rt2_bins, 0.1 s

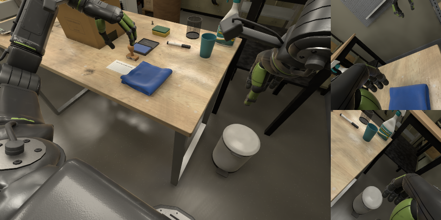R 428 -2 1075, 0 1 -100, 100 9 0, 43, tips 15 18 124, 21 76 125, 4 75 125, -13 76 121, -27 78 109. L 463 424 1069, 15 -18 -97, -44 87 -23, 57, tips 15 -11 124, 21 -82 125, 5 -82 125, -13 -83 122, -28 -85 109. Camera 89 40 1344, 55 31 -78, 50 -87 0

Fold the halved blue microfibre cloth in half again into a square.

1 128 128 128 128 128 128 142 128 128 128 128 128 128 128 128 128 128 128 128 128 128 128 128 128 128 128 128 128 105 128 128 128 128 128 128 128 128 128 128 128 128 128 128 128
